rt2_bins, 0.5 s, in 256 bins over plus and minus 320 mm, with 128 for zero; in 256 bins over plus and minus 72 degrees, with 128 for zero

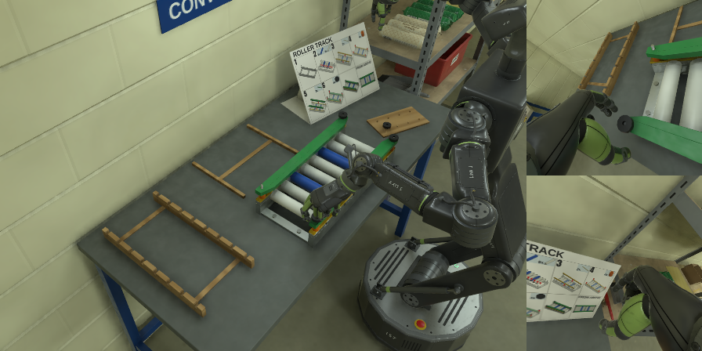R 562 -264 353, 0 0 -100, 77 -64 0, 34, tips 15 13 124, 15 81 126, 6 44 74, -10 40 66, -21 39 60. L 266 521 146, 0 -1 -100, -67 -74 1, 64, tips 15 -7 125, 23 -86 125, 7 -86 125, -10 -40 66, -21 -39 60. Base. Camera -158 1306 1156, 45 -55 -70, -77 -63 0

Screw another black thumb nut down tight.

0 128 128 128 128 128 128 164 128 128 128 128 128 128 128 128 128 128 128 128 128 128 128 132 128 121 129 128 178 86 128 128 128 128 128 128 128 128 128 128 128 128 128 128 128 128 128 128
